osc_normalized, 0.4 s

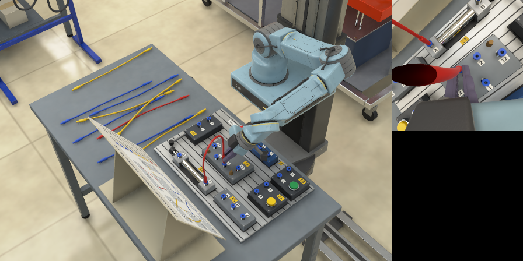R 547 318 90, 56 -31 -77, -50 -87 0, 8. Base. Camera 1206 1144 1398, -37 -56 -74, -80 60 -5

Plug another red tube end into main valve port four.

[-0.011, 0.003, -0.011, 0.000, 0.000, 0.000, 1.00, 0.000, 0.000, 0.000]
